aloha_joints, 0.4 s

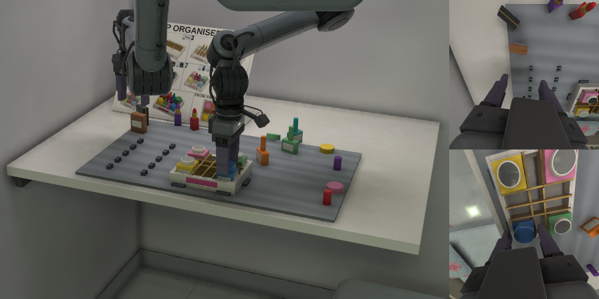R joints 49 -5 -112 91 -73 -41 127, 164 70 71, 0 0 -100, 88 -48 0, 56. L joints 8 1 4 91 3 -99 -45, 477 284 133, 0 0 -100, -61 -79 0, 66. Torso joints 586. Base. Camera -1319 312 767, 90 -14 -40, -14 -99 3
[0.137, 0.019, 0.068, 1.584, 0.059, -1.726, -0.784, 0.71, 0.858, -0.091, -1.963, 1.593, -1.272, -0.715, 2.211, 0.60, 0.586, 0.000, 0.000, 0.000]

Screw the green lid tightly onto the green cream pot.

[0.138, 0.019, 0.068, 1.585, 0.059, -1.727, -0.784, 0.71, 0.897, -0.102, -1.972, 1.631, -1.294, -0.687, 2.251, 0.60, 0.586, 0.000, 0.000, 0.000]
